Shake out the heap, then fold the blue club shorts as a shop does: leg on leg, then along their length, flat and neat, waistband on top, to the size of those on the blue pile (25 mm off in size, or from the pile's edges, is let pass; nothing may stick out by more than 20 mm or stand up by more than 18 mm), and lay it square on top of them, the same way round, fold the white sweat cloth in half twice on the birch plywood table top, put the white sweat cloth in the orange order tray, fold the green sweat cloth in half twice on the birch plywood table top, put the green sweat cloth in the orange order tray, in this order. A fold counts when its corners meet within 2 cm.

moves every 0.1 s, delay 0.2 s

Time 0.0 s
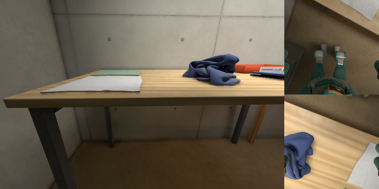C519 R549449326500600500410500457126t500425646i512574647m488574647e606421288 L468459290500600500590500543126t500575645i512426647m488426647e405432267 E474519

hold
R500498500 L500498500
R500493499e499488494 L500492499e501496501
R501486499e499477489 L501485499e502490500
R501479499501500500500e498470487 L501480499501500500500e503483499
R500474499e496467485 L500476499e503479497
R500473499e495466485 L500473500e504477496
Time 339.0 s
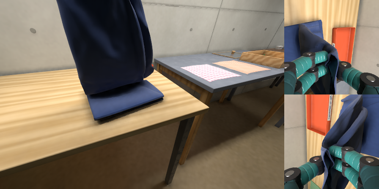C532 R488469342465575556540566436000t500492646i512504646m488506648e582441303 L458469328478575562475434571000t500505646i512487646m488490648e414422244 E480532

R480475524508502505500 L480475526509502503500t500483491i500510496m500517493
R480478524508502504500 L479478527509501503500t500484492i500509497m500516494
R480478525508501505500 L479478527509501503500t500485492
R479478526508501505500 L479479527509502503500m500515493
R479480527509502505500 L479480528509502503500
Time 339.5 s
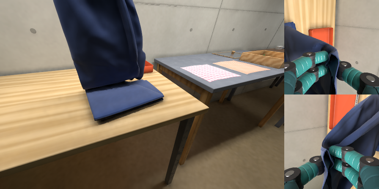C533 R478460357461564567532577445000t500492646i512504646m488506648e572443305 L447459344476563574481422560000t500505646i512487646m488491648e413425244 E480532

R478481527509502505500 L478481528510502503500t500483491i500510496m500516492
R478482528509502505500 L477482529510502503500t500485492i500509497m500515493e499504503
R478482528509502505500e475497499 L477482530510502503500e500504504
R477483528509503505500 L477483530510502503500t500482490i500511496m500517492e501507506
R477483527510503505500 L476483529510502503500t500479488i500513495m500520491
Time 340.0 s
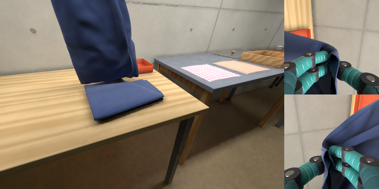C532 R465446372459549577523587456000t500492646i512504646m488506648e558438304 L434446359476548584487412546000t500505646i512488646m488491648e412425245 E480532

R479486524509502504500 L478487527509502502500t500476485i500515493m500522489
R482489522507501504500 L481490524508502502500t500474483i500517492m500524488
R487491517506501504500 L486491518506502502500t500475484
R491493511504501502500 L491494512504501501500t500477486i500514494m500521489
R496496505503501501500 L496497506t500483491i500509497m500516493
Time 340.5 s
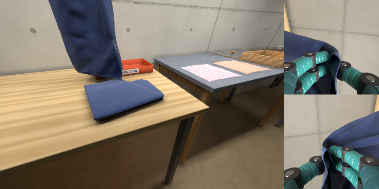C532 R455439384459536584516593467000t500492646i512504646m488506648e544439302 L424439372477536591492407535000t500505646i512489645m488491648e413429249 E480532

R499498501 L498499501t500485492i500508497m500515493
Lm500515494
Li500508497
hold
hold
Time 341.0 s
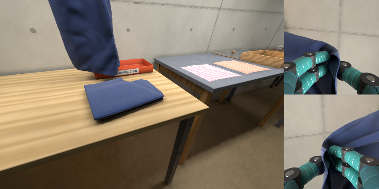C532 R454438384459535584515594469000t500492646i512504646m488506648e542439302 L423438373477535591492406534000t500505646i512488645m488491648e414430249 E480532

hold
hold
hold
hold
hold
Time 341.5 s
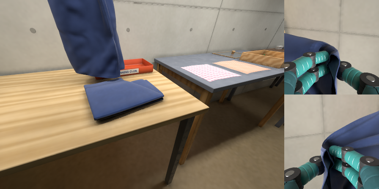C532 R454438384459535584515594469000t500492646i512504646m488506648e542439302 L423438373477535591492406534000t500505646i512488645m488491648e414430249 E480532

hold
hold
hold
hold
hold
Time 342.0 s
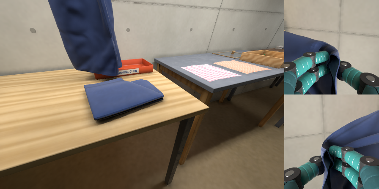C532 R454438384459535584515594469000t500492646i512504646m488506648e542439302 L423438373477535591492406534000t500505646i512488645m488491648e414430249 E480532

hold
hold
hold
hold
hold
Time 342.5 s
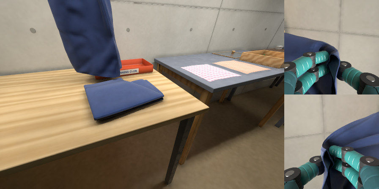C532 R454438384459535584515594469000t500492646i512504646m488506648e542439302 L423438373477535591492406534000t500505646i512488645m488491648e414430249 E480532

hold
hold
hold
hold
hold
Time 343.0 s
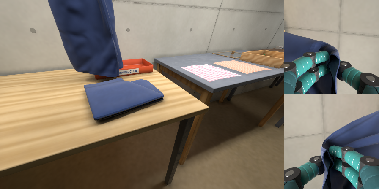C532 R454438384459535584515594469000t500492646i512504646m488506648e542439302 L423438373477535591492406534000t500505646i512488645m488491648e414430249 E480532

hold
hold
hold
hold
hold
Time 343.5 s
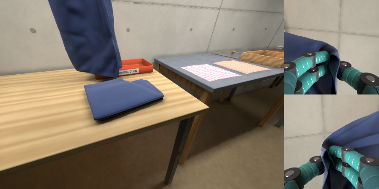C532 R454438384459535584515594469000t500492646i512504646m488506648e542439302 L423438373477535591492406534000t500505646i512488645m488491648e414430249 E480532

hold
hold
hold
hold
R499507500499500500500 L500507500
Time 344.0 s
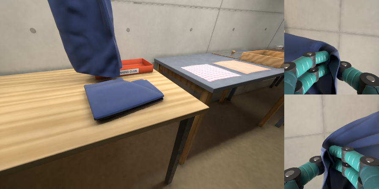C532 R454438384459535584515594469000t500492646i512504646m488506648e542439302 L423438373477535591492406534000t500505646i512488645m488491648e414430249 E480532

R499515501498500499500 L499514501498500499500
R499523501496500498500 L498522502496500499500
R499526500495500498500 L499525500496500499500
R501528496494499498500 L501529496494500498500
R503529491494499497500 L502530492493500498500
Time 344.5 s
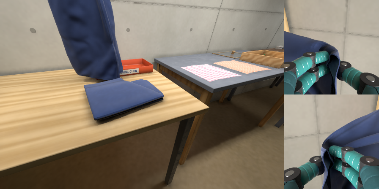C532 R454447385460540582517592464000t500492646i512504646m488506648e542442303 L423447373478539589491408538000t500505646i512488645m488491648e413433250 E480532

R506528485493500497500 L505527485493500498500e493500495
R507528479492501497500 L508527480492500498500e491497492
R509527476493500496500 L509525476492500498500t500483491i500509497m500516493
R509529476493500496500 L508529476492500498500t500480489i500512495m500519491
R508525477493500497500 L508525477493500498500t500483491i500509496m500516492
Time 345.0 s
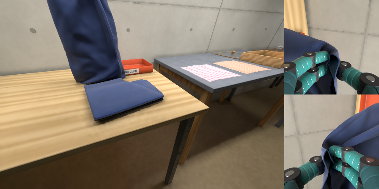C532 R457464376463553576523585453000t500492646i512504646m488506648e548447305 L426463364479552583487415550000t500505646i512488645m488490648e408434247 E480532

R508525478494500497500 L508525478493500499500t500481489i500512495m500519491
R508525478495500498500 L508526478494500499500t500485492i500508497m500515493
R508525477495500498500 L509525478494500498500
R508525477494500497500 L508525477494500498500
R508525477494500497500e509503501 L508524477495500499500
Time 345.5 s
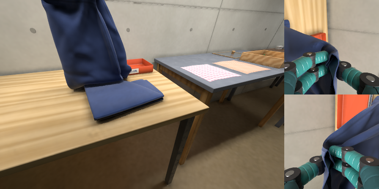C532 R462478363465562571527579444000t500492646i512505646m488506648e555450307 L430477352481562576485421560000t500505646i512488646m488490648e403435244 E480532

R508525477495500497500 L508525477495500499500
R509523477495500498500 L508524476494500498500
R509525477494500498500 L508525476494500498500e495500496
R509525477494500497500 L508524477494500499500
R509525477495500497500 L508524477494500499500
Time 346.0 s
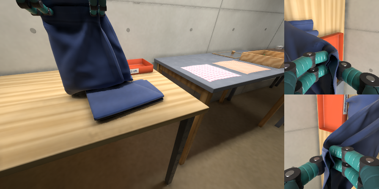C532 R466492350468570564530571437000t500492646i512505646m488506648e560453308 L435491339483569570483428567000t500505646i512488646m488490648e399437241 E480532

R508524477495500498500 L508524477495500499500
R508526477495500498500 L508525477495500499500
R507526477496500498500 L508525478495500499500
R508526478496500497500e502507500 L508525478495500499500
R508525478496500498500e502506500 L508525478496500498500
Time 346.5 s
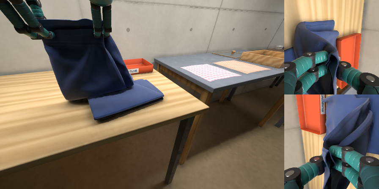C532 R471505338471576558533564431000t500492646i512505646m488506648e562458309 L439504327484576563482435574000t500505646i512488646m488490648e397439240 E480532

R508524478496500498500 L508525478496500498500
R508526477495500498500 L507527478495500499500
R507525477496500498500 L508526478495500499500
R508526478496500498500 L509526478495500499500
R508526478496500498500 L509526479496500499500
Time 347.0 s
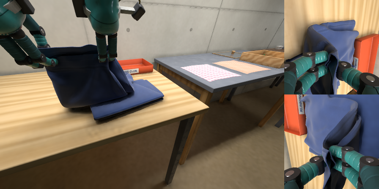C532 R475520325474582552536558427000t500492646i512505646m488506648e563464310 L443519315486581556480442579000t500504646i512488646m488490648e395444241 E480532

R509526478496500498500 L508527479496500499500
R509527479 L508527478
R508527480500500500500 L508527478
R507528479 L508527479501500500500
R507528480501500501500e498517498 L507527479
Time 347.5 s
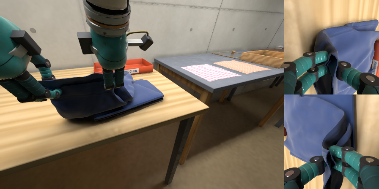C532 R480534314476584548537554424000t500492646i512505646m488506648e563473310 L448533303487584552479446582000t500504645i512488646m488490648e395452243 E480532

R508527480 L507528479501500500500
R508528479501500500500 L507528479502500501500
R508528478503500501500 L507529479503500501500
R507527479505500502500 L507528480505500501500
R507524480505500503500 L506526482505500501500
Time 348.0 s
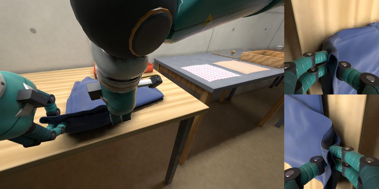C532 R484551301474582551536557426000t500492646i512505646m488506648e562484308 L452550290486582556480442579000t500504645i512488646m488490648e396465246 E480532

R506521482505500503500e495521494 L505522485506500502500
R505516486504500502500 L504517489505500502500
R503511490503500501500 L503512492503500501500
R502505495 L502506496
R501502498
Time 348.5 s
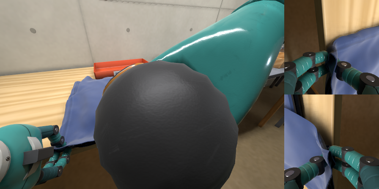C532 R487560294472577557534564431000t500492646i512505646m488506648e560495305 L455560284484577562481436574000t500504645i512488646m488490648e398479247 E480532

hold
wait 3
R500500501 L499500501 B499500500
R499500503 L498500503 B497500500
R498499505 L498500505 B494500500
R497499507 L497499508 B492500500
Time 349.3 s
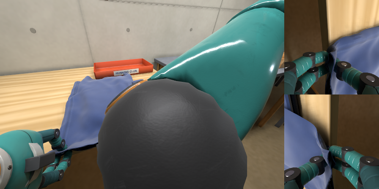C532 R487560294472577558534564431000t500492646i512505646m488506648e560495304 L455560284484577562482436574000t500504645i512488646m488490648e398479247 E480532

R497500509 L497499510 B490500500
R497500511 L496500511e500493501 B488500500
R496500513 L495500512 B486500500
R495499513 L495500513 B485500500
R495499513 L495500513 B485500500
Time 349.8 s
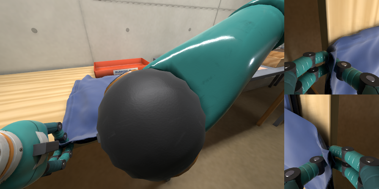C532 R481561299472577558533564431000t500492646i512505646m488506648e557494303 L448560289485577562482436575000t500504645i512488646m488490648e394477247 E480532

R495499514 L495500514 B485500500
R495500514e500494502 L495500514 B486500500
R496500511e499494502 L496500512 B487500500
R497500510e500496501 L496500511 B489500500
R497500508e500498501 L497500509 B491500500
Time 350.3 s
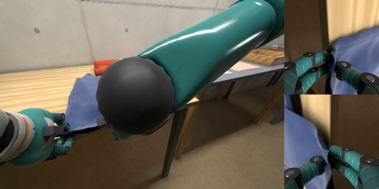C533 R482560305472577558533564431000t500492646i512505646m488506648e561491304 L450560296484577562482436574000t500504645i512488646m488490648e398475246 E480532

R498500507e500498501 L497500507 B493500500
R499500505 L498500504 B495500500
hold
R500500500
hold
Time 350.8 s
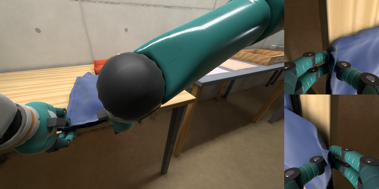C532 R481559309472577558534564431000t500492646i512505646m488506648e561489306 L449559300484577562482436574000t500504645i512488646m488490648e398473247 E480532

hold
hold
R500501500t500531480
R500502500t500523486i500484491m500481489
R500502500t500505495i500500497m500498495
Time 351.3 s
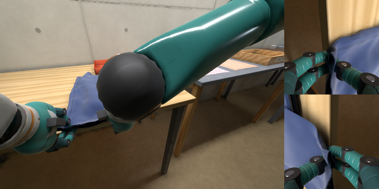C532 R481559310472577558534564431000t500492646i512505646m488506648e561489306 L449559300484577562482436574000t500504645i512488646m488490648e398473247 E480532

R500502500t500491500i500512500m500511499
Rt500488500i500514500m500513499
Rt500487501i500513501m500513500
Rt500493501i500507501m500507500
Rt500498500i500502500m500502500
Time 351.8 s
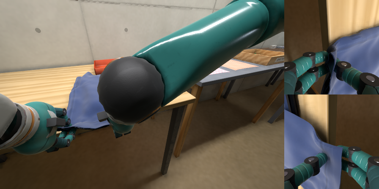C532 R481560310472577557534564431020t500481645i512518646m488518646e561489306 L449559300484577562482436574000t500504645i512488646m488490648e398473247 E480532

Rt500501500i500499500m500499500
R501500499
R501499497
R502499495
R502499495
R502499495
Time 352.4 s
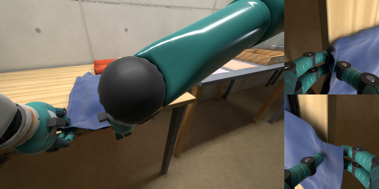C532 R481560308472577558534564431023t500480645i512519647m488519646e561490306 L449559300484577562482436574000t500504645i512488646m488490648e398473247 E480532

R502499495
R501499496
hold
R500500499
hold
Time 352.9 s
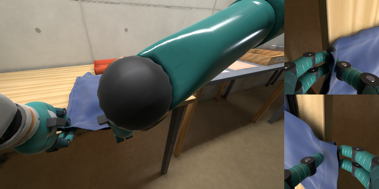C532 R482559306472577558534564431023t500480645i512519647m488519646e561490306 L449559300484577562482436574000t500504645i512488646m488490648e398473247 E480532

hold
Ri500515500m500516500
Ri500522503m500522503
Ri500522502m500522502
Ri500523500m500523500
Ri500523498m500523498
Ri500519498m500518498
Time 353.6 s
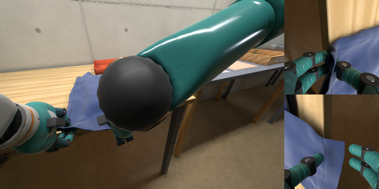C532 R482559306472577558534564431044t500480645i512540649m488541649e561490306 L449559300484577562482436574000t500504645i512488646m488490648e398473247 E480532

Ri500514499m500513499
Ri500510499m500509499
Ri500508499m500508499
hold
Rm500503500
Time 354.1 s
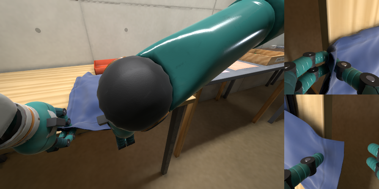C532 R482559306472577558534564431068t500480645i512565647m488565647e561490306 L449559300484577562482436574000t500504645i512488646m488490648e398473247 E480532

Ri500501500
R500499500
R500496501
R500492503
R500489506
R500489508
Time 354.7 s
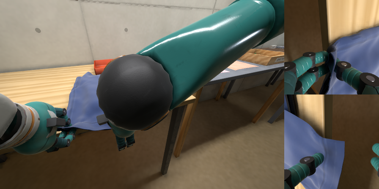C532 R482558306472577557534564431072t500480645i512569647m488569647e562489306 L449559300484577562482436574000t500504645i512488646m488490648e398473247 E480532

R498491511
R496494513
R496497513e499492502
R497499511
R498499506
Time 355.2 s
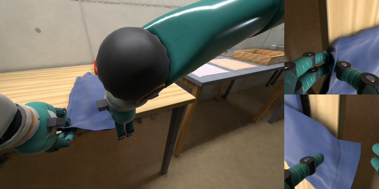C532 R481553312472577557534564431072t500480645i512569647m488569647e563485307 L449559300484577562482436574000t500504645i512488646m488490648e398473247 E480532

hold
R500500500
hold
R500501500
R500503498
R499507497
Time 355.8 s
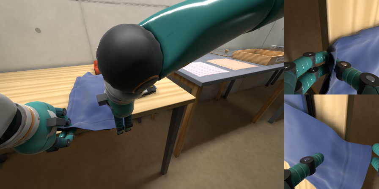C532 R481553314472577558534564431072t500480645i512569647m488569647e563484307 L449559300484577562482436574000t500504645i512488646m488490648e398473247 E480532

R499511495
R499514494
R499515493
R499514493
R499511495
